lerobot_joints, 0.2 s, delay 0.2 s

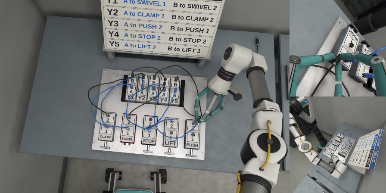R joints 68 32 -94 28 -69 111 80, 479 -286 52, -67 32 -67, 6 92 38, 14, tips 0 -15 199, 11 6 198, -10 8 199. Torso joints 444. Base. Camera 310 -67 1083, 24 1 -97, 2 -100 -1
{"j1.pos": 67.6, "j2.pos": 32.1, "j3.pos": -93.9, "j4.pos": 28.0, "j5.pos": -68.6, "j6.pos": 110.6, "j7.pos": 79.6, "grip.pos": 8, "thumb_x.pos": 0.0, "thumb_y.pos": -15.2, "thumb_z.pos": 199.0, "index_x.pos": 10.8, "index_y.pos": 5.8, "index_z.pos": 198.2, "middle_x.pos": -10.3, "middle_y.pos": 7.8, "middle_z.pos": 199.2, "t1.pos": 443.8, "forward.pos": 0.0, "left.pos": 0.0, "turn_left.pos": 0.0}

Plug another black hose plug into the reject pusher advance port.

{"j1.pos": 67.3, "j2.pos": 32.1, "j3.pos": -93.9, "j4.pos": 28.0, "j5.pos": -68.7, "j6.pos": 110.3, "j7.pos": 79.5, "grip.pos": 8, "thumb_x.pos": 0.0, "thumb_y.pos": -14.9, "thumb_z.pos": 199.1, "index_x.pos": 7.7, "index_y.pos": 4.4, "index_z.pos": 198.1, "middle_x.pos": -11.7, "middle_y.pos": 8.7, "middle_z.pos": 199.4, "t1.pos": 443.6, "forward.pos": -0.1, "left.pos": 0.0, "turn_left.pos": 0.0}
